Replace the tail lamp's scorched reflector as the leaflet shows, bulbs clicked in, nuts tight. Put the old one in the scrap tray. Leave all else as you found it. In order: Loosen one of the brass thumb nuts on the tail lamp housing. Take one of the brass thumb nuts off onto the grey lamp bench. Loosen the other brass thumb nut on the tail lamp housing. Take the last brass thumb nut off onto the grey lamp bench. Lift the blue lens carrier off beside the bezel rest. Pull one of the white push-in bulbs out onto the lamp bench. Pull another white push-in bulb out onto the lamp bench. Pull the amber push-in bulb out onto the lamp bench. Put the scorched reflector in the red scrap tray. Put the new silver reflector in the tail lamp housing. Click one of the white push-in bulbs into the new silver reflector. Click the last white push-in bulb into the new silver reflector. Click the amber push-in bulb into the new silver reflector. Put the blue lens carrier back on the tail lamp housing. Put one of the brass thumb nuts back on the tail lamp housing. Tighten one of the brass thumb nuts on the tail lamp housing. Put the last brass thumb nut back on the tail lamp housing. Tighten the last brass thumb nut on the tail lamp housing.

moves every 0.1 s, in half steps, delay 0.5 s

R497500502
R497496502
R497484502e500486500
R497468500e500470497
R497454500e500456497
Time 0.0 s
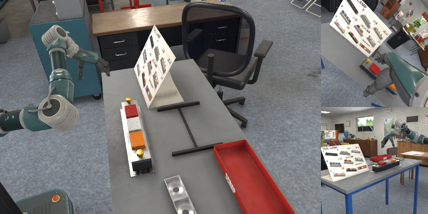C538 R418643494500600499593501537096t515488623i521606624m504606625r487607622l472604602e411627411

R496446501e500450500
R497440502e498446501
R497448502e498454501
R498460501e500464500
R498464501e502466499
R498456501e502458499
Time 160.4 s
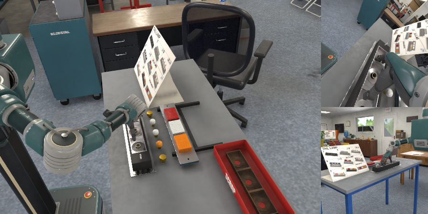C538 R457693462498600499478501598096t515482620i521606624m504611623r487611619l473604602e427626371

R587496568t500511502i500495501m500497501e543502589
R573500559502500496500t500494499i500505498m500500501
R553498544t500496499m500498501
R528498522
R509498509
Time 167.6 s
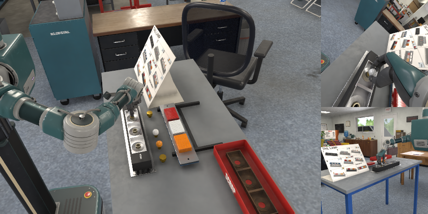C538 R454688485500600500478500598018t515530624i524563625m506562625r490543556l478541551e435624387

R498510501t503529489i498484494m500487494
R497512502t503531487i498483493m500486493
R498508504
R497508502m500486494
R497504502t503532487i497483494
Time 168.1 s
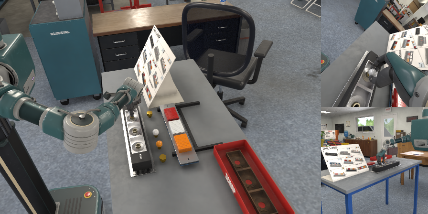C538 R454688485501600500478500598018t515530624i523563626m505562625r490543556l478541551e435625387

R497500502
R497498502
R497498502t503531487i496484494m500487494
Rt503528489i496485495m500488495
Rt503526490i497486495m500489495
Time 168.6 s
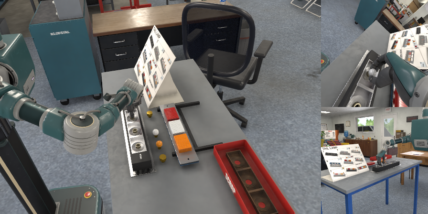C538 R454690485501600500478500598017t515530624i525562625m506561625r490543556l478541551e435626387

Rt502525491i498487495m500490496
Rt502524492
R497500502
R497502502t502522492i498488496m500491496
R497504502t501511497i499495498m500496498
Rt500501500i500501500m499500500
Rt500499500m500501500
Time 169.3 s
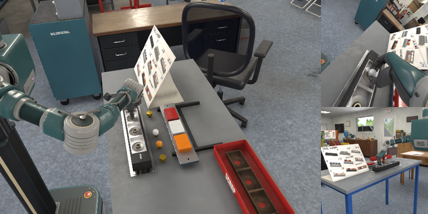C538 R454690485501600500478500598018t515529624i524562625m506562625r490543556l478541551e435625387

Rt500499500i500502500m500502500
Rt500499499i500503500m500503500
Rt500498499i500504500m500504500
Rt500492499i500509500m500509500r500499502l501498502
Rt500491500i500509500m500510500r500498506l501498505
Rt500494500r500498504l501498505
Rr500497504l500499503
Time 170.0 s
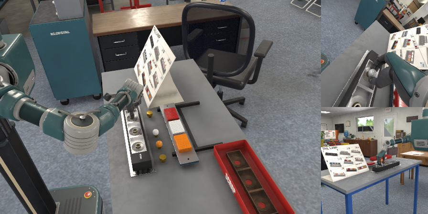C538 R454690485501600500478500598023t515526624i524564625m506564625r490543556l478541551e435626387

Rt500500501i499501500r500499505l500500502
Rl500500502
R498486501
R498464501r500500502l500500502e503478498
R512454489r500500501e503472493
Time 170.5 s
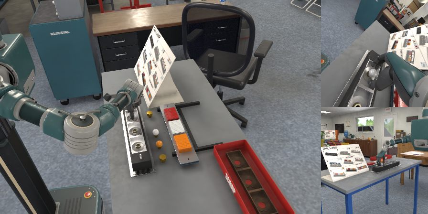C538 R454690485501600500478500598042t515518624i524575625m506575625r490541561l479539556e435626387

R534464469
R561484447l501500501
R578500433
R583510427
R583512427498498501500
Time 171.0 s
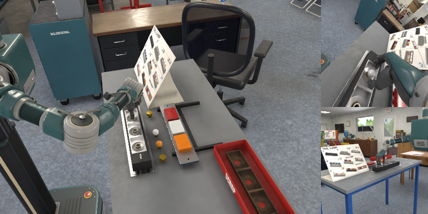C538 R455686485501600500478500598042t515518625i523575625m506575625r490540566l478539558e435622386

R573512437
R558508450e503504508
R534504471e505496507
R514500488
hold
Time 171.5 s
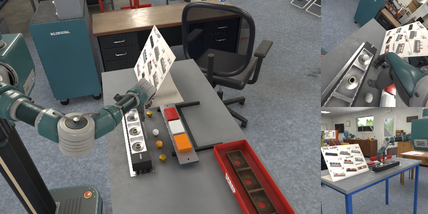C538 R472684470500600500478500598042t515518625i523575625m506575625r490540566l479539560e433624382

hold
hold
R498514501
R498530501
R497542502
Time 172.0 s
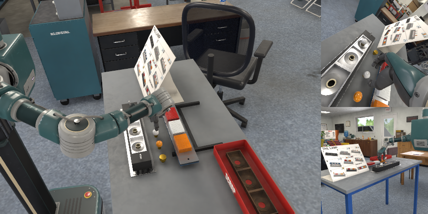C538 R483686461500600500477500597042t515518625i523575625m506575625r490540566l479539560e434624383

R497542502
R497538502
R498530501
R498518501
hold
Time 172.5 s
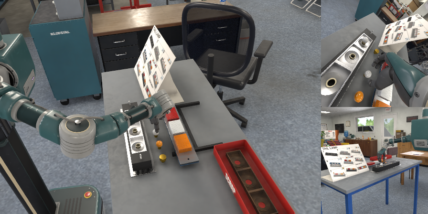C538 R483691461500600500477500597042t515518625i523575625m506575625r490540566l479539560e433626384

hold
Rt500504499i500498500m500498500
Rt500509499i500493500m500492500
Rt500512500i500489500m500489500
Rt500510500i500489500m500489500
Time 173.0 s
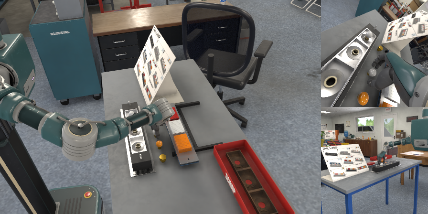C538 R483697461500600500477501597042t515518625i523575625m506575625r490540566l479539560e433630385

Rt500501500i500499500m500499500
Rt501510497i500496499m500496498r500500498l500500498
Rt502520493i499492497m500492496r500500497
Rt503523492i499489497m500489496l501500497
Rt502521493i498489497r500500497l501501497
Rt502521493i498488496m499488496r500500497
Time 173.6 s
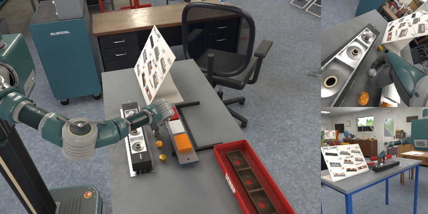C538 R483697461500600500477501597023t515527624i524566625m506565625r490540566l479539560e433630385

R497496502r500500497l500500498
R497478502i498488496r500500497l500500498
R497456502
R497430502r500501497l500501498e505462489
R488418501
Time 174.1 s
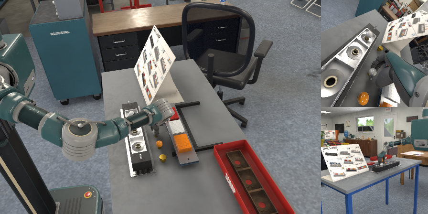C538 R483697461500600500477501597019t515531623i524565625m506564625r490540562l479540555e433630385

R460428502
R427452505t502522492r500501499l500501499
R403476505
R400494504e473490451
R422516504501502502500r499501499l500501499
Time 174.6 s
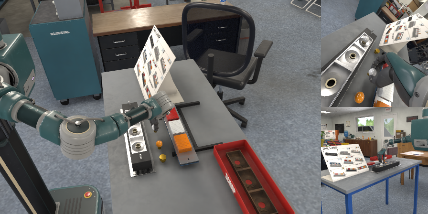C538 R482685461500600500477500597018t515531624i523565625m505563625r490541558l479540553e433623382

R455530505
R481526504
hold
hold
hold
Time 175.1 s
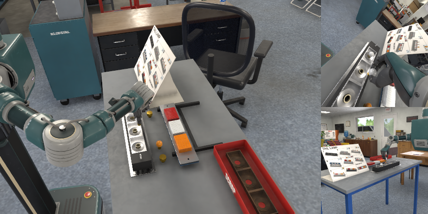C538 R461681461500600500478500598018t515531624i523565625m505563625r490542557l478542551e428620371

hold
R498506501t501525490i498486495m500488494r500501499
R498514504t502528489i498485495m500486494
R498518504t502530488i498483495m500485494
R497516502
R498514501m500485493
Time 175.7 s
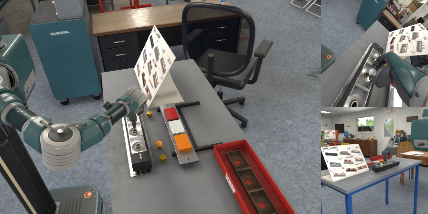C538 R460683461500600500478500598018t515531624i523565625m505563625r490542556l478542551e427621370

R498512501
R497508502
hold
hold
R498500501
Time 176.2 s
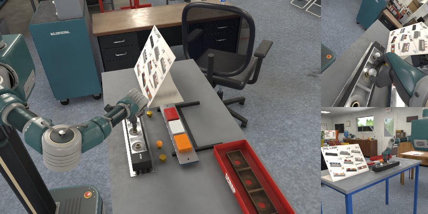C538 R460687461500600500478500598018t514531624i524564625m506563625r490543556l478542551e427623371

hold
R498502501
R497506502
R497512502
R498512501t504531487i497484494
R498508501
hold
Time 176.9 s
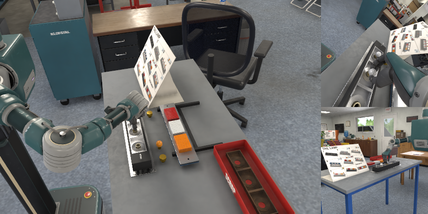C538 R460689461500600500478500598018t514531624i524564625m507563625r490543556l478542551e427624371

R497504502
R497500502
R497498502
hold
hold
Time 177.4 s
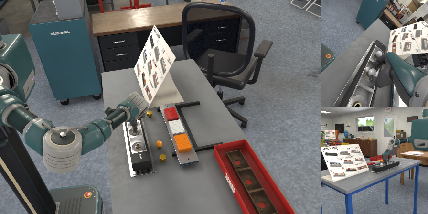C538 R460690461500600500478500598018t514530624i524563625m507563625r490543556l478542551e427625371

R497502502
R497504502t503524491i498488496m499489495
Rt501509498i499496499m500496499
Rt500499500i500501500m500501500
Rt500499500
R498504501t500499500i500502500m500502500
Rt500499500i500503500m500503500
Rt500495500i500506500m500506500r500499501l500499501
Rt501489500i500511500m500510500r500499502l501498504
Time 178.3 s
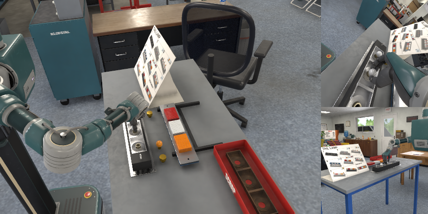C538 R460690462500600500478500598019t514529624i523563625m506563625r490543556l478542551e427625371

Rt501491500i500508500r500500505l500499503
Rt501495500r500499504l501498506
Rr500499507l500499503
Rl500500503
R497496502r500499504l500500502
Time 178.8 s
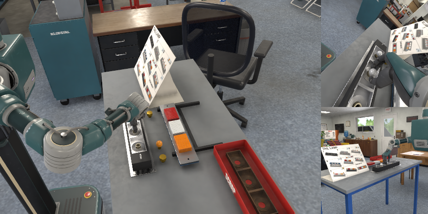C538 R460690462500600500478500598029t514525624i524569625m506568625r490542556l478542551e427625371

R497480502r500500502
R502462499
R520456486r500500501l501500501e501476494
R539466472
R562486456
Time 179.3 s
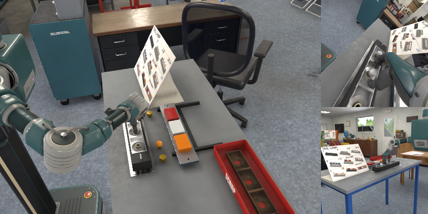C538 R460690462500600500478500598043t515518624i524575625m506575625r490541564l478540557e427625371

R575504447
R583514441
R580514444
R565510454
R546506468
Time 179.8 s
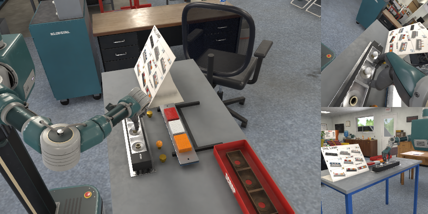C538 R465683458500600500478500598043t515518624i524575625m506575625r490540566l479539559e427621370

R523502484e509496513
R507500495
hold
hold
R498514501
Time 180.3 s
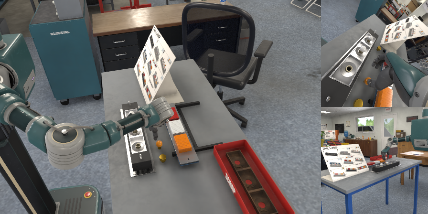C538 R484686445500600500478499598043t515518624i524575625m506575625r490540566l479540559e429624374

R500528500
R498542501
R498542501
R498538501
R498530501
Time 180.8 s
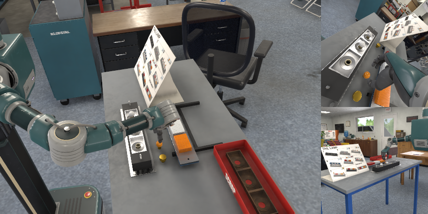C538 R487687443500600500478500598043t515518624i524575625m506575625r490540566l479540559e430624375

R497516502
R497506502
hold
Rt500503500i500498500m500498500
Rt500508500i500492500m500492500
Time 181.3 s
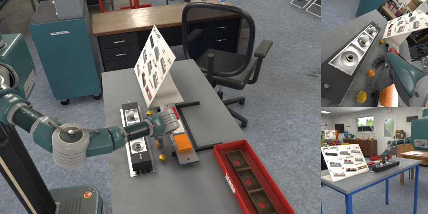C538 R487696443500600500478500598043t515518624i524575625m506575625r490540566l479540559e430629377

Rt500512500i500489500m500489500
Rt500511500i500488500m500489500
Rt500503500i500499500m500499500
Rt501510497i499495498m500496498r500500498l500500499
Rt502520493i498492497m499492496r500500497l500500497
Rt502523491i498488496m499489495
